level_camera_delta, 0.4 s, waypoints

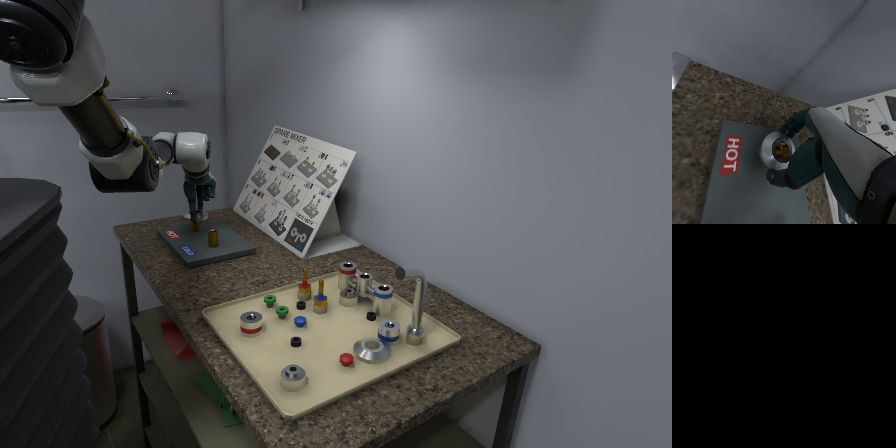R -356 439 1192, 0 100 0, -18 0 98, 59, tips 16 9 124, 24 83 125, 6 83 125, -10 43 56, -22 42 51. Base. Camera 512, 2 36 93, 100 -5 0

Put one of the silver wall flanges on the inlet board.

R500511500500500500486t500512499i499494500m500495499r500500500l500500500
